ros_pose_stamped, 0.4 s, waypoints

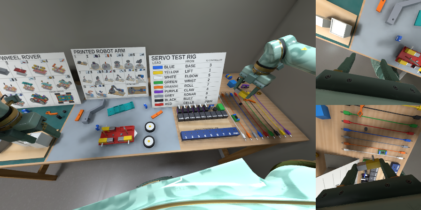R 409 -535 152, 0 0 -100, -97 -23 0, 63. L 383 364 146, 0 0 -100, 2 -100 0, 73. Base. Camera 133 -17 535, 60 -15 -78, -24 -97 0
right_pose: {position: {x: 0.4094, y: -0.5350, z: 0.1522}, orientation: {x: 0.783, y: -0.621, z: 0.002, w: 0.000}}
right_gripper: {position: 0.0629}
left_pose: {position: {x: 0.3830, y: 0.3643, z: 0.1459}, orientation: {x: 1.000, y: 0.009, z: 0.001, w: 0.001}}
left_gripper: {position: 0.0728}
base: {forward: 0.0000, left: 0.0000, turn_left: 0.000}

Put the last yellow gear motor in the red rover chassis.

right_pose: {position: {x: 0.4099, y: -0.5356, z: 0.1518}, orientation: {x: 0.784, y: -0.621, z: 0.002, w: 0.000}}
right_gripper: {position: 0.0543}
left_pose: {position: {x: 0.3837, y: 0.3630, z: 0.1459}, orientation: {x: 1.000, y: 0.009, z: 0.006, w: -0.002}}
base: {forward: -0.0073, left: 0.0848, turn_left: -0.109}
